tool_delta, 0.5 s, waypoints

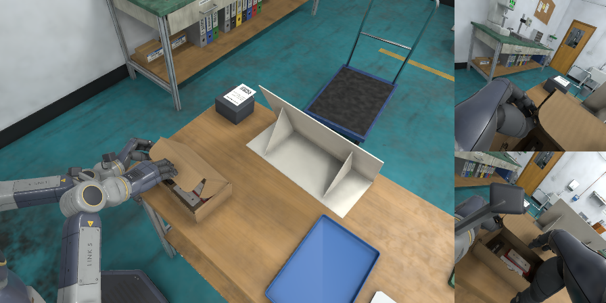R -206 691 424, 16 96 22, 57 -27 78, 96, tips 15 -13 123, 21 94 127, 4 110 124, -13 107 122, -28 103 103. L -222 736 575, 85 45 28, 25 13 -96, 0, tips 15 -37 124, 20 -53 125, 4 -52 124, -12 -52 121, -28 -51 109. Base. Camera 1708, 0 79 61, 100 0 0

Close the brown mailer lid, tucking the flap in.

R498504521501500500499t500500500i500511498m500493502r500499500l500501499 L501500499499500500500t502488496i500509496m500500500r500500500l500500500 B500500500
